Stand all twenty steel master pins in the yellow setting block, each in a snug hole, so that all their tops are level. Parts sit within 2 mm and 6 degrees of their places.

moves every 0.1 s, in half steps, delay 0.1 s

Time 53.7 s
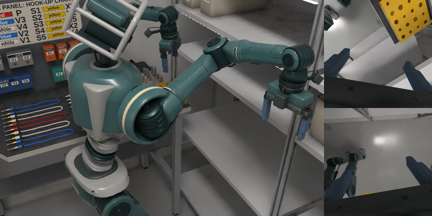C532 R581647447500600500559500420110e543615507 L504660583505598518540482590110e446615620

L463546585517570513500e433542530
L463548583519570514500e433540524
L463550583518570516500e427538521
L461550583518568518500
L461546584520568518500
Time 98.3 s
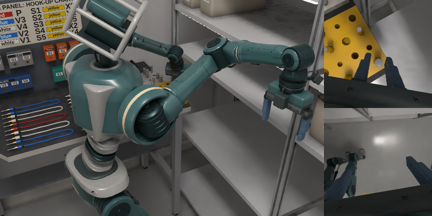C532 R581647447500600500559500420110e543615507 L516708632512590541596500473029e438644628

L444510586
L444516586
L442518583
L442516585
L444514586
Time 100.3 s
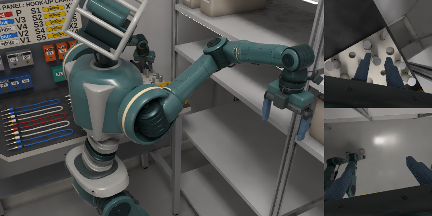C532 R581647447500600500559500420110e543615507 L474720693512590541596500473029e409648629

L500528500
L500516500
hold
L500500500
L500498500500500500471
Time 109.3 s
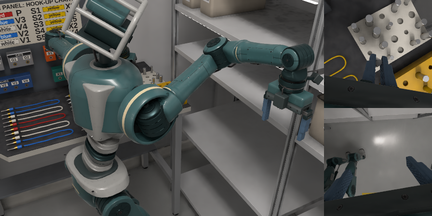C532 R581647447500600500559500420110e543615507 L453709662512590541596500473011e376646616

Re500500500 L572520419e559498534
L570518418e569494535
L564514429
L553516440
L538510457
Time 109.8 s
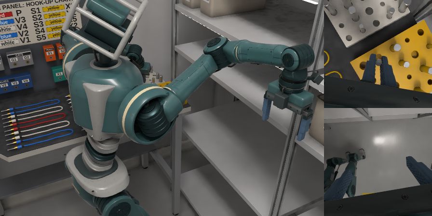C532 R581647447500600500559500420110e543615507 L472713641511590542596500473011e393646625

L522504473
L510500486
hold
hold
hold
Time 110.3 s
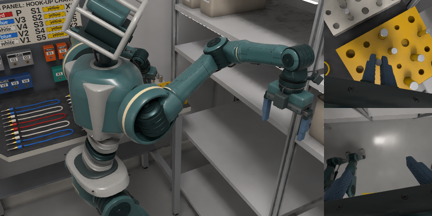C532 R581647447500600500559500420110e543615507 L478714634512590541596500473011e400646627

hold
L499506498
L499510498
L499510498
L501508498
L500508500
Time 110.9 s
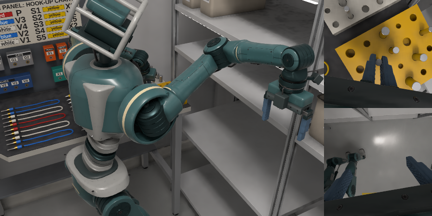C532 R581647447500600500559500420110e543615507 L477716633512590541596500473011e400647627

L500512500
L500520500
L499526502
L499524502
L499518502500500500514
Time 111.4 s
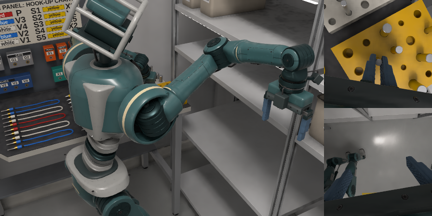C532 R581647447500600500559500420110e543615507 L477721634512590541596500473011e401648627

L500512500500500500512
hold
hold
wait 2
L500484500
L500466500
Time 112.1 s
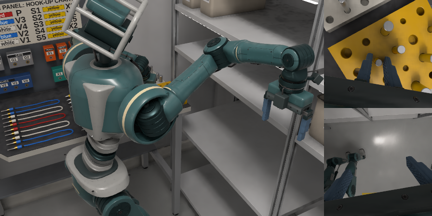C532 R581647447500600500559500420110e543615507 L477723634512590541596500473023e402649628

L497444503
L492432514500500500507
L477456543
L464492573
L458516588
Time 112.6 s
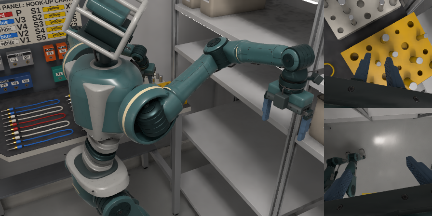C532 R581647447500600500559500420110e543615507 L475711638512590541596500473030e395646626

L457524590
L460526588
L462524587
L465520577
L471516564
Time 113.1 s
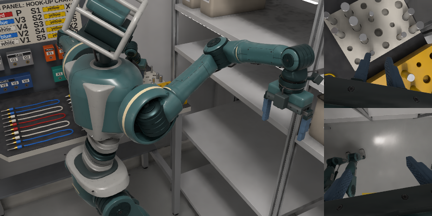C532 R581647447500600500559500420110e543615507 L464716662512591541596500473030e387647622

L478512546
L485508529
L494502515
hold
hold
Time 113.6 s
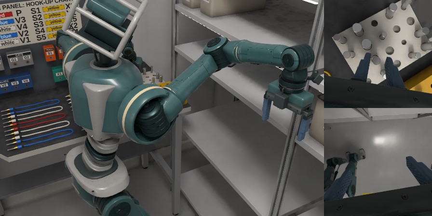C532 R581647447500600500559500420110e543615507 L458719673512590541596500473030e386647622

hold
L498518499
L498534499
L498536499
L500528500
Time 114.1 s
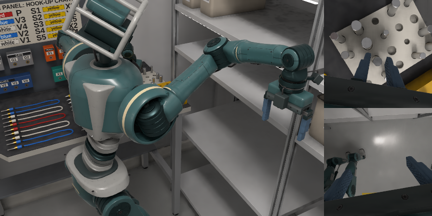C532 R581647447500600500559500420110e543615507 L458724673512590541596500473030e387648622

L500518500
hold
hold
L500500500500500500470
Le501494502
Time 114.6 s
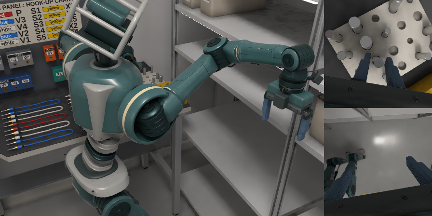C532 R581647447500600500559500420110e543615507 L458727673512590541596500473030e388648623

hold
hold
hold
hold
L500482500
L500462500
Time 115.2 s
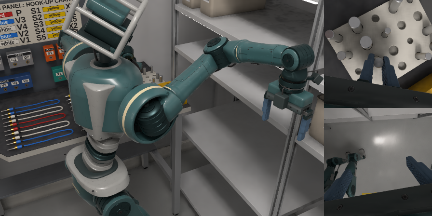C532 R581647447500600500559500420110e543615507 L458727673512590541596500473017e388648623

L501432498
L509414496
L544436486
L579472477
Re498500499 L600502471e580492532
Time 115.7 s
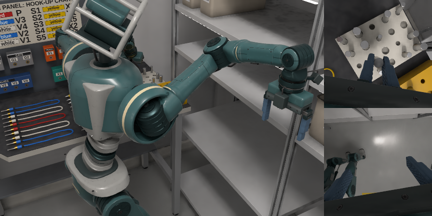C532 R581647447500600500559500420110e543615507 L462711672512590541596499473017e387646622

L603516467
L603516467
L599518466
L592514470
L579512473
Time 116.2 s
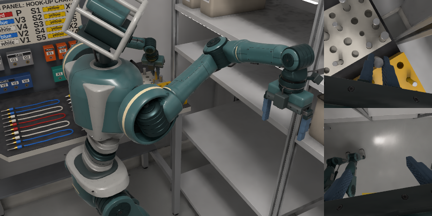C532 R581647447500600500559500420110e542615507 L490714664512591541596500473017e412645630

L556508481
L534506489
L516502494
L505500497
hold
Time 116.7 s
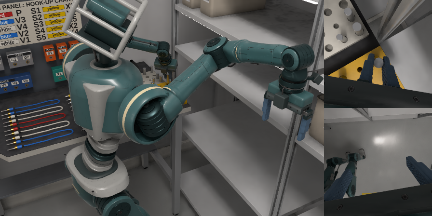C532 R581647447500600500559500420110e542615507 L503716659512590541596500473017e425647630

hold
hold
L500504500
L499506502
L500508500
L501508498e508498500
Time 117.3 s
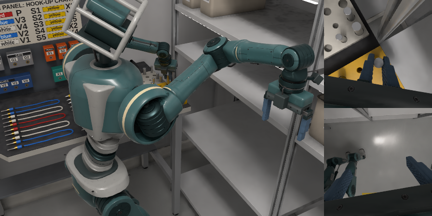C532 R581647447500600500559500420110e542615507 L503717659512590541596500473017e425647630

L501510498e506498500
L500510500e502500501
L498524499
L500532500500500500515
L500520500500500500512
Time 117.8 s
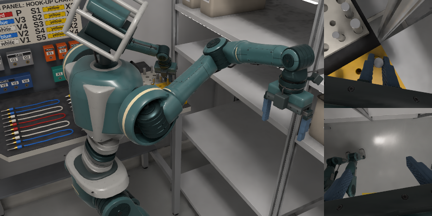C532 R581647447500600500559500420110e542615507 L503722659512590541596500473017e426648630

hold
hold
hold
hold
L498486499
L498468499
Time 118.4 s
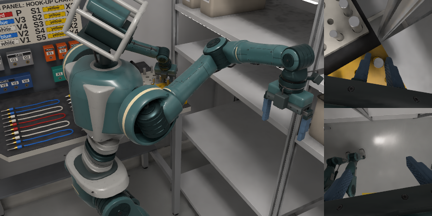C532 R581647447500600500559500420110e542615507 L503723659512590541596500473029e426649630

L498444506
L495430517500500500494
L482452547
L466486575
L458508586e481500501
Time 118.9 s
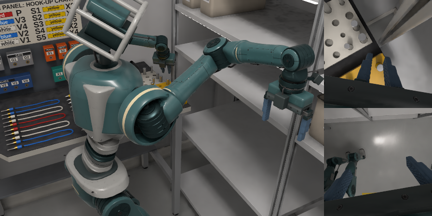C532 R581647447500600500559500420110e542615507 L500710666512590541596500473023e422645630

L456514587
L458516586
L459516584
L458514586
L458516586
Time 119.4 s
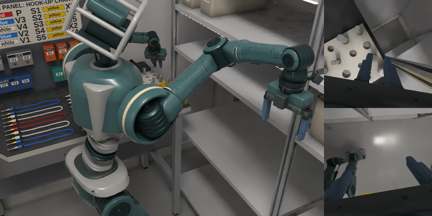C532 R581647447500600500559500420110e542615507 L488714690512591541596500473023e419647630

L464514575
L470512560
L480514540
L489516522
hold
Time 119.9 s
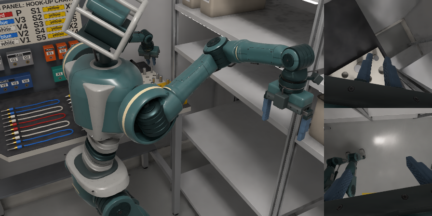C532 R581647447500600500559500420110e542615507 L480718706512591541596499473023e424651630

L499502502
hold
hold
L500518500
L500536500
L502538501
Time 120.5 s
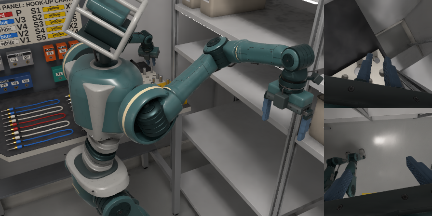C532 R581647447500600500559500420110e542615507 L480720707512590541596500473023e425652630

L502530501
L500516500
hold
hold
L499498502500500500477
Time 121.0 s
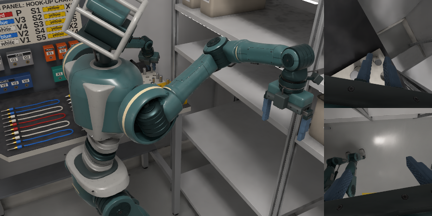C532 R581647447500600500559500420110e542615507 L480727707512590541596500473023e427656629

L500500500
hold
hold
hold
hold
L500484500e499486504
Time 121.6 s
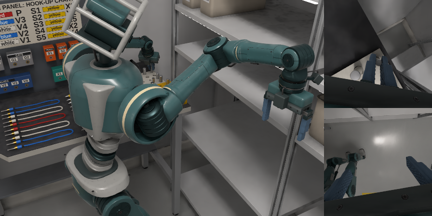C532 R581647447500600500559500420110e542615507 L480727707512590541596500473011e427656629

L500462500
L501430498
L500412494
L499418468
L497438439
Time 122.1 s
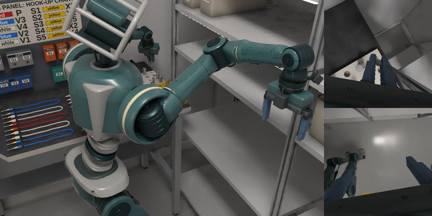C532 R581647447500600500559500420110e542615507 L480711705512590541596499473011e423649630

L496468413
L496494399e440486493
L498506393e446488491
L498508391
L496508393
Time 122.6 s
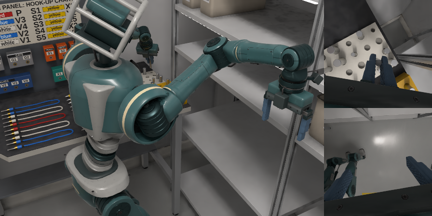C532 R581647447500600500559500420110e542615507 L480705680512590542596500473011e406643629

L495506394
L498506393
L498508391
L496508391
L494508390
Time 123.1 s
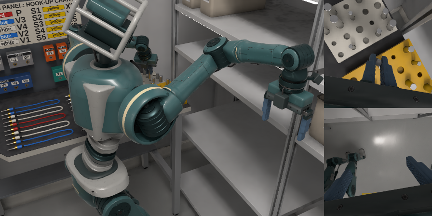C532 R581647447500600500559500420110e542615507 L479707651512590542596499473011e398644627

L494506390
L495504388
L497506389e535498508
L497510395e549496510
L497522410
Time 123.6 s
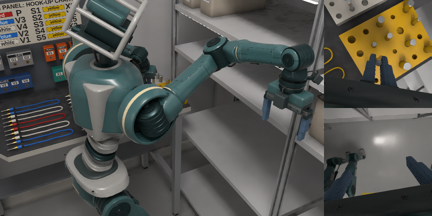C532 R581647447500600500559500419110e542615507 L478708621512590542596499473011e402645628

L496534428
L498536458
L499530483
L499518496
L501506498
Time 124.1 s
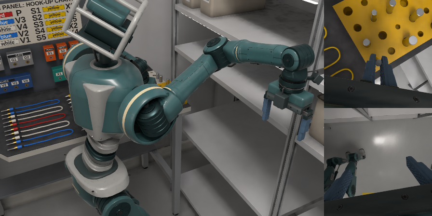C532 R581647447500600500559500420110e542615507 L477716608512590541596500473011e412647630

hold
hold
L502504501
L502510501
L500510500
L500508500
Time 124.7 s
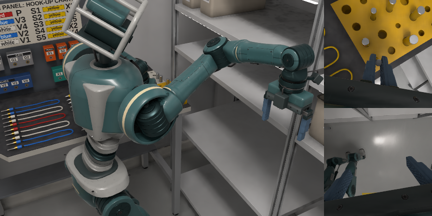C532 R581647447500600500559500420110e542615507 L478717608512590541596499473011e413648630

L499508502
L500512500
L500524500
L502532501500500500514
L500520500500500500512
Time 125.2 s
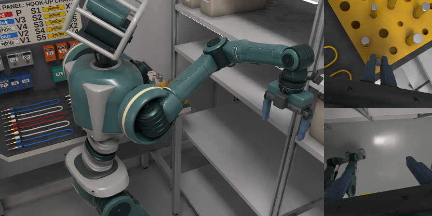C532 R581647447500600500559500420110e542615507 L477721608512590541596500473011e414650630

hold
hold
L500500500
hold
hold
L500486500
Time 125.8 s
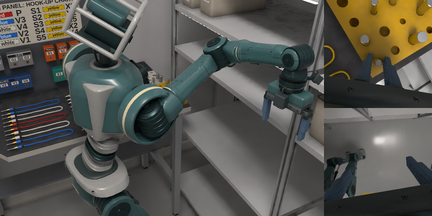C532 R581647447500600500559500420110e542615507 L477723608512590541596500473023e414651630

L499466502
L496442505
L492428514500500500504
L477450543
L464482573
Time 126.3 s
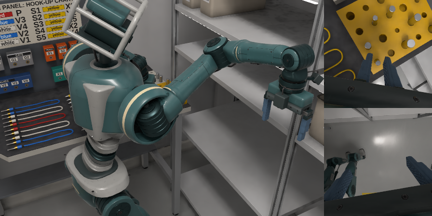C532 R581647447500600500559500420110e542615507 L476710610512590541596499473027e410646629

L457502590
L457510592
L457512592
L457510592
L456510593
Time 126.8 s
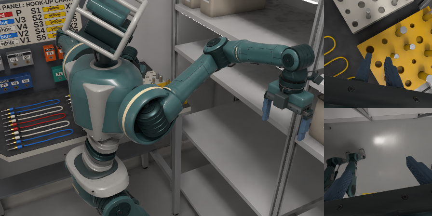C532 R581647447500600500559500420110e542615507 L464712635512591541596500473027e386646622

L454508593
L455510591
L459512590
L459512590
L458510588
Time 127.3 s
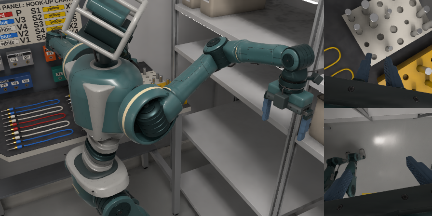C532 R581647447500600500559500420110e542615507 L452715660512591541596500473027e376646616

L459510576
L467512563
L479514542
L491516522
L495510509
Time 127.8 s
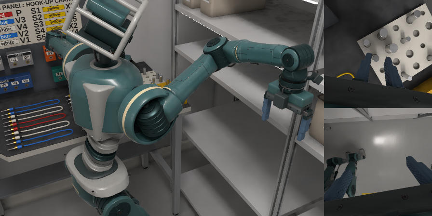C532 R581647447500600500559500420110e542615507 L443718677512591541596500473027e376646616

L498504501
hold
hold
L502518501
L504534501
L502536501
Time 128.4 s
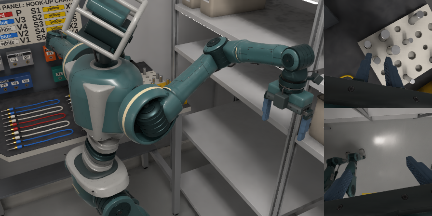C532 R581647447500600500559500420110e542615507 L443721677512590541596500473027e377647616

L499528502
L500518500
hold
L500500500
L500498500500500500473
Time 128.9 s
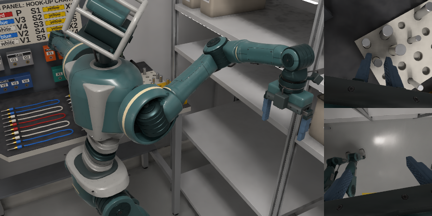C532 R581647447500600500559500420110e542615507 L443727677512590541596500473027e379647618

hold
L500500500
hold
hold
hold
L500484500
